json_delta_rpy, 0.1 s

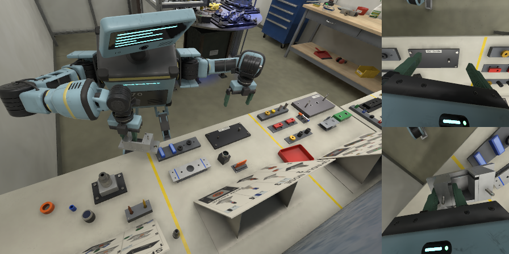R 431 -66 132, -1 0 -100, 31 95 -1, 33. L 300 453 161, 0 -1 -100, -1 100 -1, 110. Base. Camera 937 30 734, -65 20 -73, 21 97 8

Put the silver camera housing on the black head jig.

{"right": {"grip": 0.00}, "base": {"forward": 2.5, "left": 16.9, "turn_left": 1.1}}
